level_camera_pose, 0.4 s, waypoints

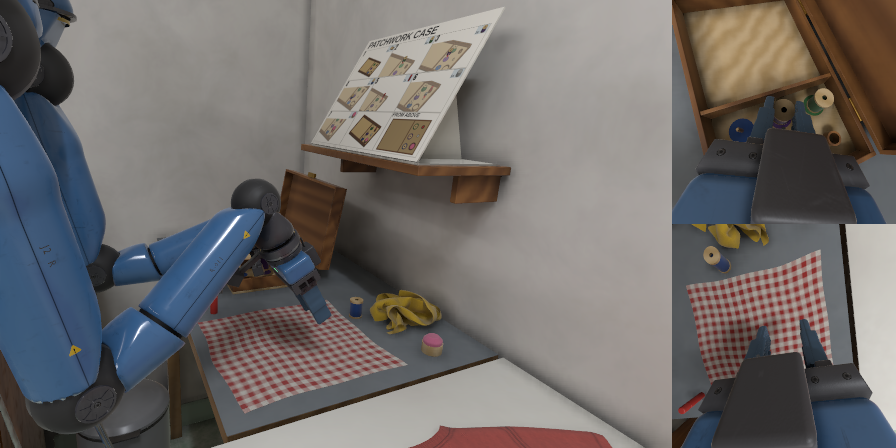R -17 321 670, 44 87 24, 48 0 -88, 44. L -175 369 1067, 1 64 76, 100 0 -2, 28. Base. Camera 420, 2 24 97, 100 -6 0
R496580417544587524548500412044 L456592517501564576600500498028 B500500500

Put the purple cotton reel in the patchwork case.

L456595517502564576600500498000
